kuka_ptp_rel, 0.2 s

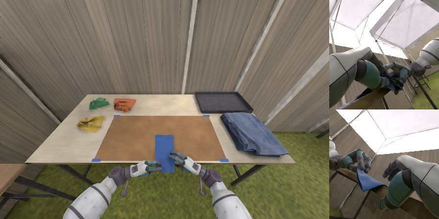R joints -7 19 -9 95 131 -55 -116, 441 -63 801, 45 79 -42, 21 37 91, 74, tips 21 11 153, 30 105 155, 6 105 155. L joints -2 33 -26 98 143 -55 -120, 387 35 822, 24 -88 -42, -11 41 -91, 0, tips 22 -45 154, 32 -63 155, 7 -63 154. Torso joints 562. Base. Head 0 42. Camera 121 0 1549, 74 0 -67, 0 -100 0

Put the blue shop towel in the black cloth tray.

R: PTP_REL {A1 0.11, A2 -0.54, A3 -0.56, A4 0.08, A5 -0.52, A6 0.55, A7 -0.09}
R: GRIP(74.1)
